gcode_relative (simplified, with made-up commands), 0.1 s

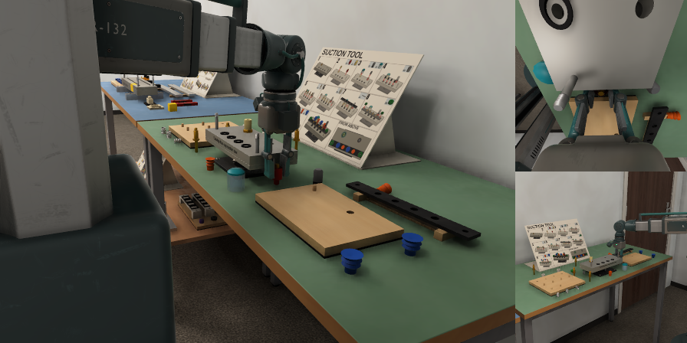R 335 -507 842, 0 0 -100, 3 -100 0, 21. Base. Camera -391 -135 1109, 86 -39 -32, -41 -91 2

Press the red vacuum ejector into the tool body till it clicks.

G91 G1 X0.0 Y-0.1 Z18.8 A0.0 B0.0 C0.0 S11.0
